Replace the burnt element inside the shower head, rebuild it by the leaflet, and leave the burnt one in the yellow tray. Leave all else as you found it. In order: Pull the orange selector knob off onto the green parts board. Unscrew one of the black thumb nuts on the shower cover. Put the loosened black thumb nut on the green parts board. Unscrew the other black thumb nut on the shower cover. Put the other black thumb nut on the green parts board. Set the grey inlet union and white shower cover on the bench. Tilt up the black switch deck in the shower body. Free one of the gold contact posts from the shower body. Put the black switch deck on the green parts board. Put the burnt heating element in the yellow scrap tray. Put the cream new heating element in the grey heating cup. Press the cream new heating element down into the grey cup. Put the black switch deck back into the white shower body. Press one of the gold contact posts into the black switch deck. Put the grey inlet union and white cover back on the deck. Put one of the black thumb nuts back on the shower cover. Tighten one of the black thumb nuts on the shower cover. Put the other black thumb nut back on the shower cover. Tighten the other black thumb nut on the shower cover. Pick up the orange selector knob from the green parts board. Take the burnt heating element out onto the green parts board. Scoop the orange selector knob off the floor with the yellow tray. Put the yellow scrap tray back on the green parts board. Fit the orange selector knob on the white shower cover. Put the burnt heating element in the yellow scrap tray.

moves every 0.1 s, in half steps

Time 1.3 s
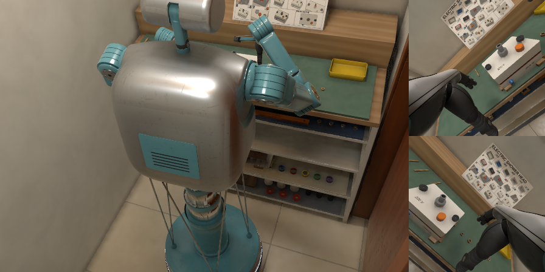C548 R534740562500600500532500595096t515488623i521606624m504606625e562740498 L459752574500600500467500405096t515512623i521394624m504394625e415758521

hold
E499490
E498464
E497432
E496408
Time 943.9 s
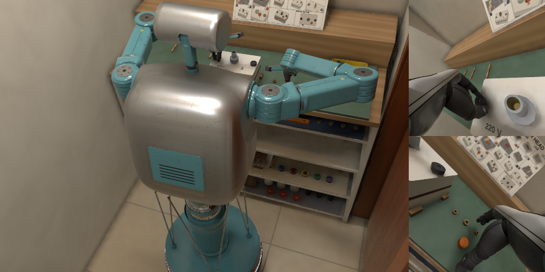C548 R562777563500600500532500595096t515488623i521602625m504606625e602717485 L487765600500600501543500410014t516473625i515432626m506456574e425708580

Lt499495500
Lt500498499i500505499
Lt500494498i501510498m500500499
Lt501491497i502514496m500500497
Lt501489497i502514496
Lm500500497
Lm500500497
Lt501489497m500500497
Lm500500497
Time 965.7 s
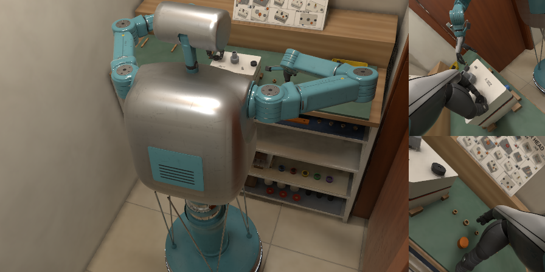C548 R562777563500600500532500595096t515488623i521602625m504606625e602716485 L487764600500600500409500541011t519470624i515434625m506455563e404713580

L501502502500552500500
L501502502501536502500t492490497
L501502502501526502500
L500500500500490500500
hold
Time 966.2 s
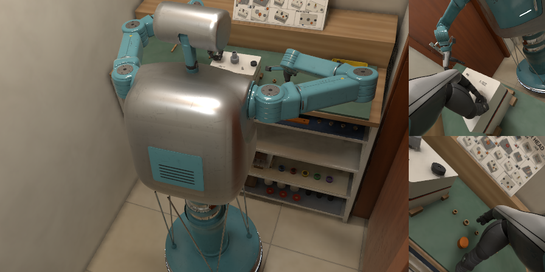C548 R562777563500600500532500595096t515488623i521602625m504606625e602716485 L487764600501600499422501562011t520470624i515434625m506455563e410715580

hold
hold
hold
Lt496495499i501506499
L504500503t500499500i499500500
Lt500501500i500499500
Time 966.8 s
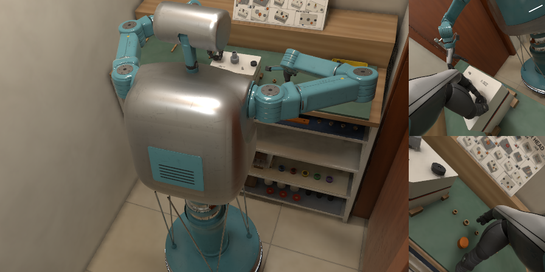C548 R562777563500600500532500595096t515488623i521602625m504606625e602716485 L487764600502600499419502558012t520471625i515434625m506455563e409715580

Lt499501500i500498500
Lt498502500i500498500
Lt498502500i500497500
Lt497510500i500492500m500501504
Lt496512499m500500506
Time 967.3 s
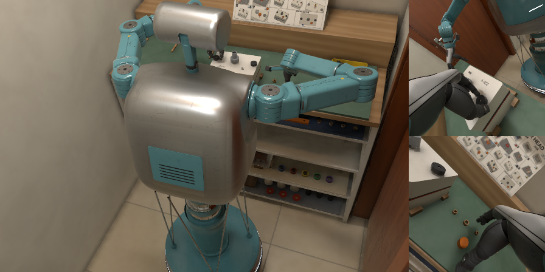C548 R562777563500600500532500595096t515488623i521602625m504606625e602716485 L487764600501600500419501559018t519475625i515429626m506456564e409715580

Lt496509500m500500507
Lt498503500m500500506
Lm500501505
L500492500
L498476501m500500502
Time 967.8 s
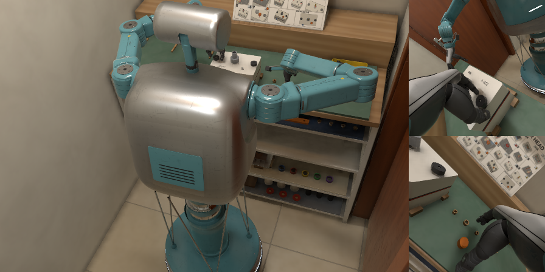C548 R562777563500600500532500595096t515488623i521602625m504606625e602716485 L487764600501600500419501559028t516483625i515424626m506457573e409715580

L491466500500496500500
L479464499500490500500
L466470498500482500500m500500501e453478494
L456478496498476501500
L453484494498470501500
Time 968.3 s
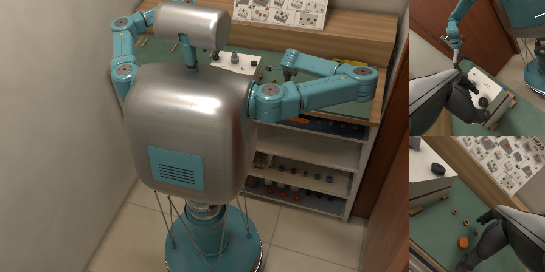C548 R562777563500600500532500595096t515488623i521602625m504606625e602716485 L481756600501600500413501549028t516483625i515424626m506457574e400710579

L450488493501468502500
L449488491501470502500
L447488490500470500500
L442490490498470501500
L436492490498472501500e428488465
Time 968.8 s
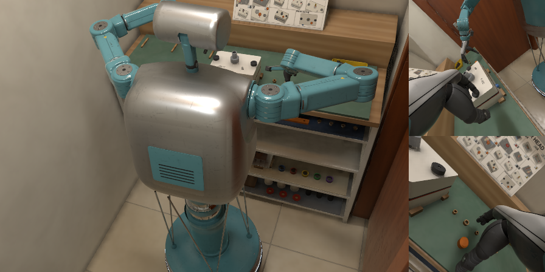C548 R562777563500600500532500595096t515488623i521602625m504606625e602716485 L467753598500600500403500523028t516483625i515424626m506457574e382708573

L434494491500474500500
L437496492500474500500
L444494493500476500500
L455494493500480500500
L470496497500486500500
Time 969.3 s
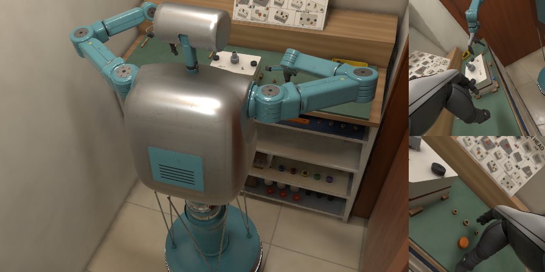C548 R562777563500600500532500595096t515488623i521602625m504606625e602717485 L452751595500600500400500501028t516483625i515424626m506457574e366707563

hold
L497500499
L500500500498500501500
hold
hold
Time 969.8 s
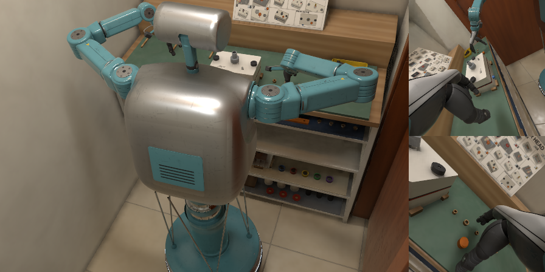C548 R562777563500600500532500595096t515488623i521602625m504606625e602717485 L450751595500600500400500498028t516483625i515424626m506457574e365707562

hold
Rm500494500
Ri498503499m500468495
Ri496503499m501444473
Ri495503499m502447456
Ri498502499m501469459
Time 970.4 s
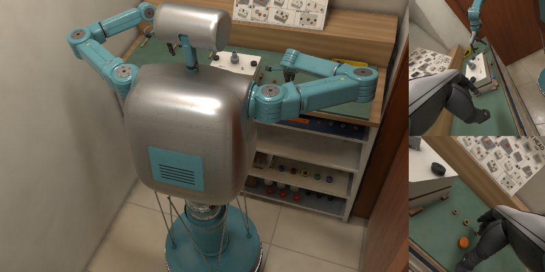C548 R562777563500600500532500595076t515488623i518604625m505553602e602717485 L450751595500600500400500498028t516483625i515424626m506457574e365707562

Ri498501499m500490474
Ri499501499m501498490
Rm500500495
R500498500t500502501i499497501
R495488503500494500500t499508501i499492500m500500498
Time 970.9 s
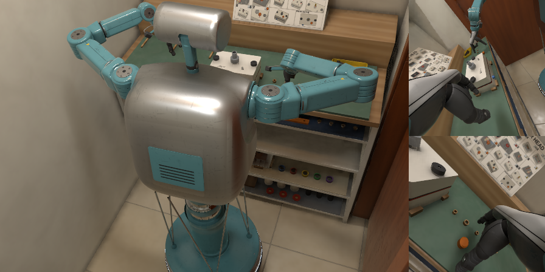C548 R562777563500600500532500595069t515488623i516601625m506544575e602717485 L450751595500600500400500498028t516483625i515424626m506457574e365707562

R490476507500486500500t500511501i500489500
R484464512500478500500t500513501i500491499
R481458516500472500500t500510500i500491499
R479452517500470500500t500506499i500488500
R478454515500470500500t500503498i500487500
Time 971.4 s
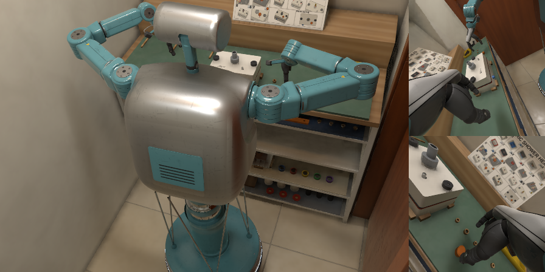C548 R558768566500600500513500599045t515504625i515585625m506544574e602713486 L450751595500600500400500498028t516483625i515424626m506457574e365707562

R472462515500468500500t500508499i500494500e495476513
R469472519500468500500t500512500i500495500
R468480522500470500500t500512500
R467486524498470501500t500501500i500496500
R465488525500468500500t500504500i500492499m500500498
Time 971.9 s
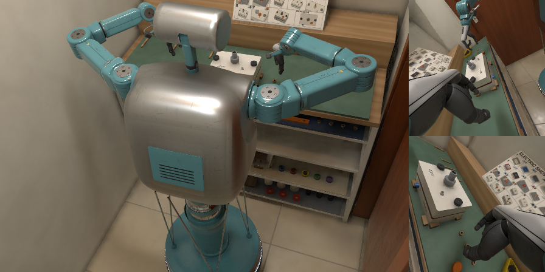C548 R550761571500600499485501599029t515515624i515575625m506544574e600709491 L450751595500600500400500498028t516483625i515424626m506457574e365707562

R465488525500468500500t500502500i499500500m501500500
R466488521501470502500t500503500i500499500
R467486520501470502500t500502500i500504500m500500501
R467488520500470500500i500502500
R466488522500468500500
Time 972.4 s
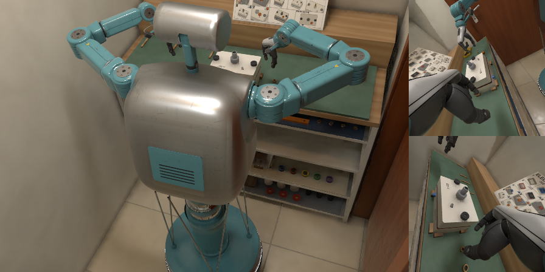C548 R541758577500600499458500591027t515517624i515575625m506543574e597708499 L450751595500600500400500498028t516483625i515424626m506457574e365707562

R464494522500468500500t500501500
R464502522500470500500
R465504519500470500500
R466504518500470500500
R469504519501470502500e480502532
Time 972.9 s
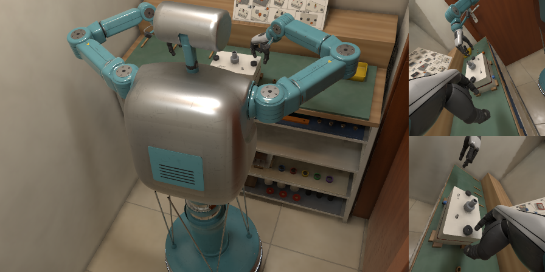C548 R532757582500600499435501576026t515518624i515575625m506543574e592709508 L450751595500600500400500498028t516483625i515424626m506457574e365707562

R471508518501470502500
R478518515500476500500
R486528507500484500500
R495522503
hold
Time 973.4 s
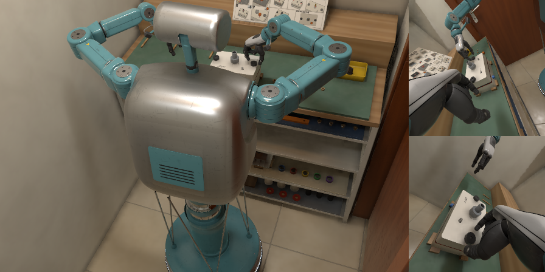C548 R527762585500600499422500563026t515518624i515575625m506543574e588712513 L450751595500600500400500498028t516483625i515424626m506457574e365707562

R500502500
hold
hold
hold
R500502500t500505500i500496500
R500504500t500504500i500497500
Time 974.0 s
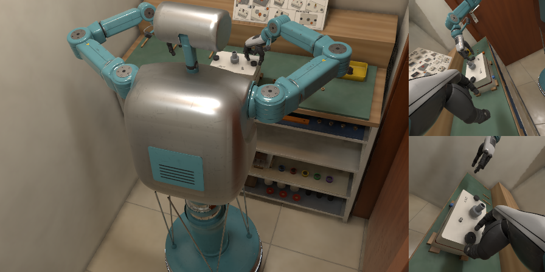C548 R527762585500600500422500563023t516520624i515574625m506543574e588712513 L450751595500600500400500498028t516483625i515424626m506457574e365707562

R500508500t500502500i500499500
R498508501t500501500i500499500
R498506501499498498500t500505499i501494499m500500499
R500504500t500501500i500499500m500500501
Rt500505499i500496499m500500499
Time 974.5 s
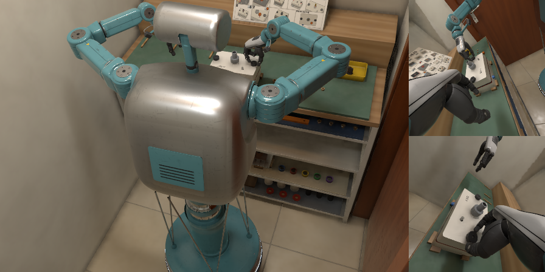C548 R527764585501600499422501562018t516524624i516570625m506543574e588713514 L450751595500600500400500498028t516483625i515424626m506457574e365707562

Rt499499501i499501501m500500501
Rt500503500i500497500m500500499
Rt500506499i501493499m500500498
Rt500499500i500501500m500500501
hold
R500500500t499495501
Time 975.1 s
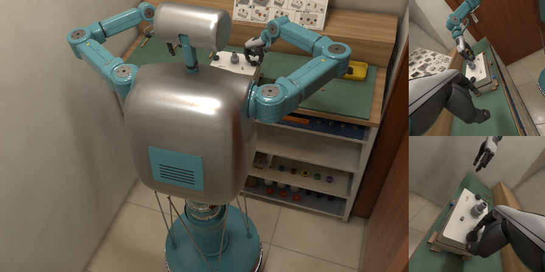C548 R527764585501600499422501562017t515524624i515570625m506543574e588713513 L450751595500600500400500498028t516483625i515424626m506457574e365707562

hold
Rt500499500
Rt500506500i500496500
Rt500507500
Ri500495500
Rt500505500i500495500
Rt500503499i500497499m500500499
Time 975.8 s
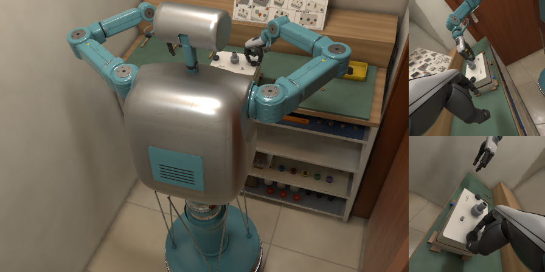C548 R527764585500600499422501562012t515528625i515568626m506543575e588713513 L450751595500600500400500498028t516483625i515424626m506457574e365707562

Rt501508498i501493498m500500497
Rt501512496i501489497
Rm500500497
R500500500t501512497i501488497m500500497
Rm500500497
Rm500500497
Ri502489497m500500497
hold
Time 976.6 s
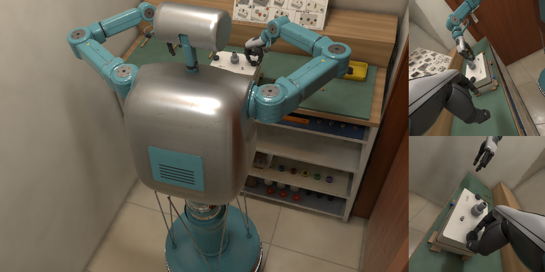C548 R527764585500600499422501562011t515529624i515566625m506543567e588713513 L450751595500600500400500498028t516483625i515424626m506457574e365707562

Rm500500497
hold
R500500500500504500500m500500497
R498500501502520499500
R498500501502536499500
R498498501500546500500m500501499
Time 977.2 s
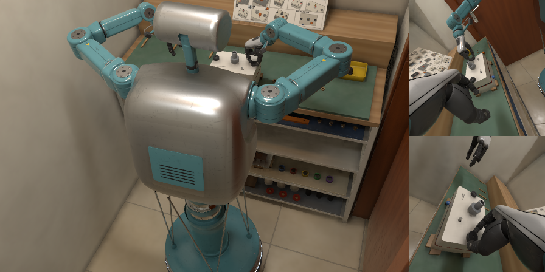C548 R527764585501600500434501575011t514529624i516566625m507543564e589712513 L450751595500600500400500498028t516483625i515424626m506457574e365707562

R499500503500548500500
R499500503501548502500
R501500502501548502500
R501500502500550500500t507513497i501492498e493490508
R501500502500548500500
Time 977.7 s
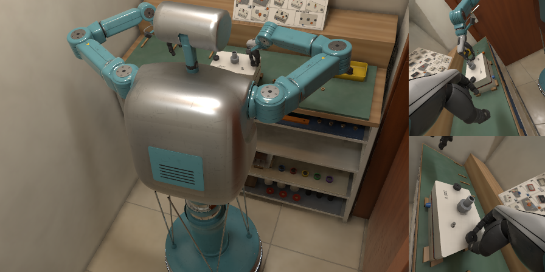C548 R527764586500600499471501596010t510529624i516564625m507544563e588710513 L450751595500600500400500498028t516483625i515424626m506457574e365707562

R498500501500536500500
R496500500500524500500
R496500500500516500500t509512497i500492498
R496500500500516500500
R500500500500500500500
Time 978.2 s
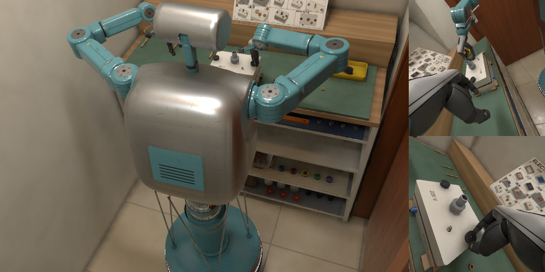C548 R528764586501600500490500599010t510529624i516564625m507544563e587709515 L450751595500600500400500498028t516483625i515424626m506457574e365707562

Rt510512497i500493498
hold
Rt508512497
hold
Rt507511498i501495499
R491500500t503505499i500498499
R490500498t500499500i500501500
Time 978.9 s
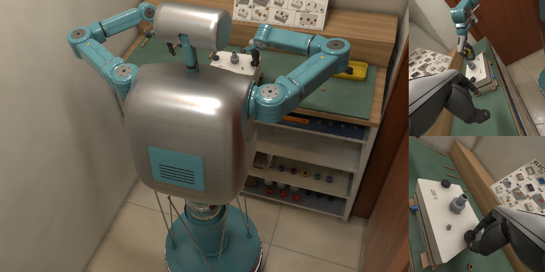C548 R528764586501600500487500599010t512529624i515564624m507544563e587709514 L450751595500600500400500498028t516483625i515424626m506457574e365707562

R490500498
Rt501498500i500501500
Rt502498500i500502500
Rt502497500i500504500
Rt504489500i500511501m500499505
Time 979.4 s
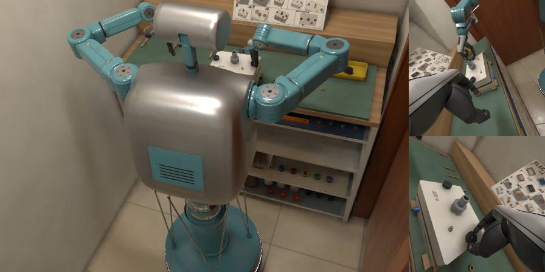C548 R527764585501600500486500599016t512525624i515568625m507544563e587709515 L450751595500600500400500498028t516483625i515424626m506457574e365707561

Rt504488500m500500506
Rt502492500m500501507
Rt501498500m500500506
Rm500499505
R500496500
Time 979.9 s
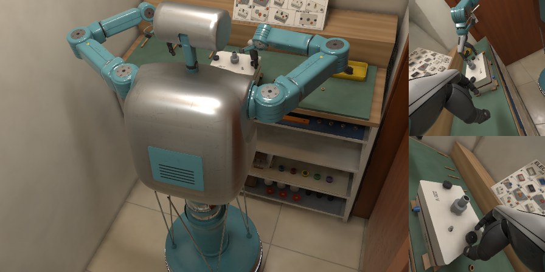C548 R527764585500600500486500599029t515516624i515577626m507543573e587709515 L450751595500600500400500498028t516483625i515424626m506457574e365707561

R500482500
R505470497m500500501
R517468490500506500500
R533474480500514500500
R546486472500520500500
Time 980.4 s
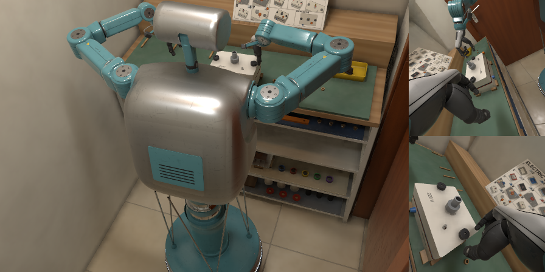C548 R531757583500600500493500600029t515516624i515577626m507543574e589707512 L450751595500600500400500498028t516483625i515424626m506457574e365707561

R554498468498522501500
R555508467498524501500e529498458
R555512467500522500500
R553518466500520500500
R550522465500520500500
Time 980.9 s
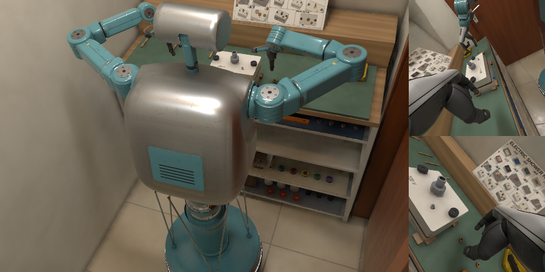C548 R545760574500600500512500599029t515516624i515577626m507543574e596707501 L450751595500600500400500498028t516483625i515424626m506457574e365707562

R551524467498520501500
R549526468498518501500
R545534470500516500500
R542544471499516498500
R535550477499512498500e509514472
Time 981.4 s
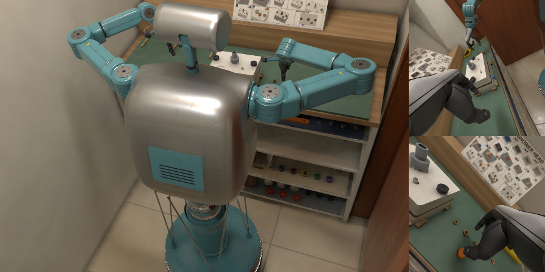C548 R558769566500600499528501596029t515516624i515577626m507543574e601712490 L450751595500600500400500498028t516483625i515424626m506457574e365707562

R529552482500510500500
R522544485500508500500
R514534487500506500500
R508518494
hold
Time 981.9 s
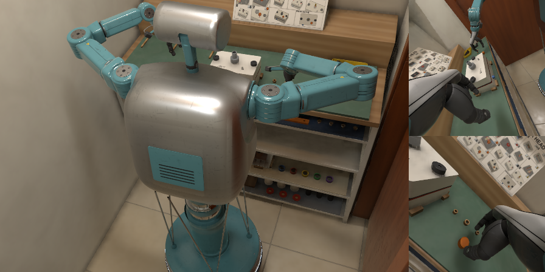C548 R562778563500600500532500595029t515516624i515577626m507543574e602715486 L450751595500600500400500498028t516483625i515424626m506457574e365707562

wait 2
Rt500499500i500503500m500500501
Rt500491501i501511501m499502515
Rt500481501i504521501m498517537
Rt500475499i505522500m498549548
Rt500479497i505518497m499559535
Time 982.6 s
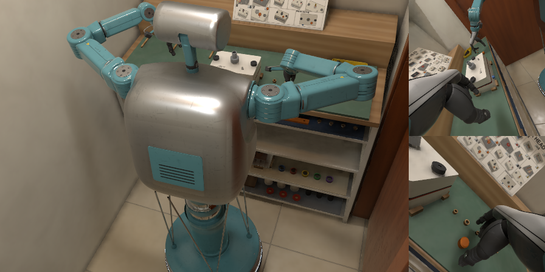C548 R562778563500600500532500595074t515495625i519599626m504570619e602715486 L450751595500600500400500498028t516483625i515424626m506457574e365707561

Rm500543515
Rm500524501
hold
hold
hold
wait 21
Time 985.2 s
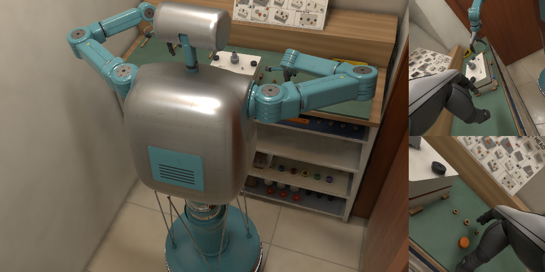C548 R562778563500600500532500595096t515487623i521603625m504606625e602715486 L450751595500600500400500498028t516483625i515424626m506457574e365707561

hold
hold
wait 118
R500504500t500512502i500495501m500494500
R500510500t500517502i500489501m500489501
R501518502t500517501i500489500m500487500
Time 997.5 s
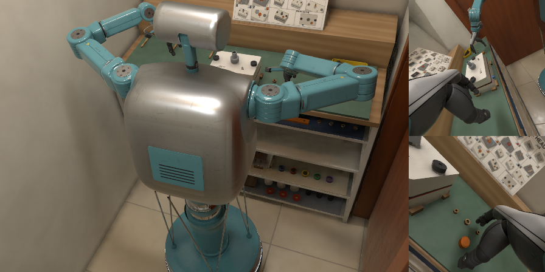C548 R562779563500600500532500595082t515499624i521595627m504599625e602716486 L450751595500600500400500498028t516483625i515424626m506457574e365707561

R503522501t500513500m500488500
R504524500t500512500i500494499m500488500
R504526498t500514500i500489500m500488500
R502526499t500508500i500488500m500488500
R502526499t500504500i500489500m500489500
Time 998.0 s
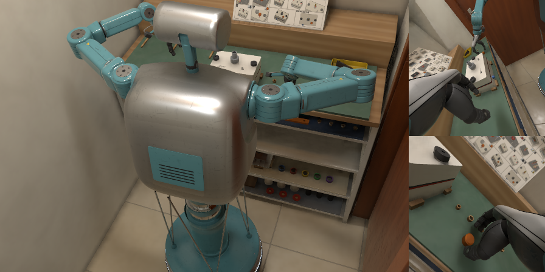C548 R562785563500600500532501595049t515516624i521581625m504580625e601718486 L450751595500600500400500498028t516483625i515424626m506457574e365707561

R502526499t500502500i500495500m500495500
R500524500t500502500i500495500m500496500
R500520500t500498500i500499500m499500500
R500514500t500502500i500497500m500498500
R500508500t500501500
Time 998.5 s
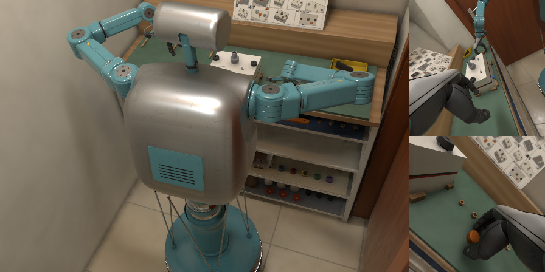C548 R563791563500600500532500595043t515517624i521576626m504575625e601721486 L450751595500600500400500498028t516483625i515424626m506457574e365707561

Rt500503500i500497500
Rt500508499i500495499m500497499
Rt500501500i501500500m499500500
Rm500501500
hold
Ri500501500
